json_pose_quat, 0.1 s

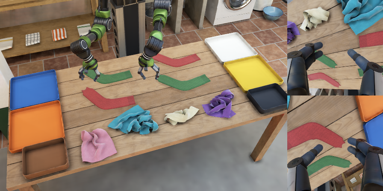R 446 -499 225, -5 -21 -98, -49 -85 20, 59, tips 0 -38 145, 12 37 146, -12 37 146. L 626 -161 260, 18 16 -97, -50 -83 -23, 59, tips 0 39 145, 12 -37 146, -12 -37 146. Base. Camera 1682 -679 1393, -61 27 -74, 41 91 0
{"right": {"position": [0.446, -0.499, 0.225], "rotation": [0.107, 0.961, -0.254, 0.005], "gripper": 0.059, "thumb": [0.000, -0.038, 0.145], "index": [0.012, 0.037, 0.146], "middle": [-0.012, 0.037, 0.146]}, "left": {"position": [0.626, -0.161, 0.260], "rotation": [0.101, -0.955, 0.269, -0.068], "gripper": 0.059, "thumb": [0.000, 0.039, 0.145], "index": [0.012, -0.037, 0.146], "middle": [-0.012, -0.037, 0.146]}, "base": [0.000, 0.000, 0.000]}

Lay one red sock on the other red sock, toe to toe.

{"right": {"position": [0.417, -0.502, 0.240], "rotation": [0.086, 0.933, -0.350, 0.001], "index": [0.012, 0.038, 0.146], "middle": [-0.012, 0.038, 0.146]}, "left": {"position": [0.604, -0.196, 0.267], "rotation": [0.075, -0.971, 0.218, -0.058], "index": [0.012, -0.038, 0.147], "middle": [-0.012, -0.038, 0.147]}}
